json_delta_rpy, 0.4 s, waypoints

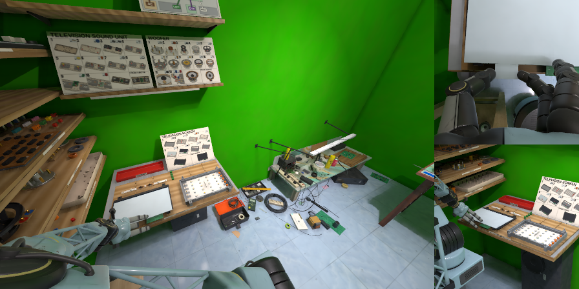R 583 443 49, 52 -3 -85, -2 -100 3, 44, tips 0 -35 175, 30 99 174, 0 32 177, -30 101 174. Base. Camera 21 168 838, 77 -34 -54, -40 -91 0

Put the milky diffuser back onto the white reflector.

{"arm": {"position": {"x": 8.7, "y": 0.0, "z": 56.0}, "rotation": {"roll": 0.0, "pitch": 11.5, "yaw": -0.5}, "grip": 0.19, "thumb": {"thumb_x": 0.0, "thumb_y": 19.6, "thumb_z": -5.8}, "index": {"index_x": 0.0, "index_y": -5.0, "index_z": 2.0}, "middle": {"middle_x": 0.0, "middle_y": -29.0, "middle_z": -10.0}, "ring": {"ring_x": 0.0, "ring_y": -2.0, "ring_z": 1.0}}, "base": {"forward": -0.1, "left": 0.0, "turn_left": 0.0}}
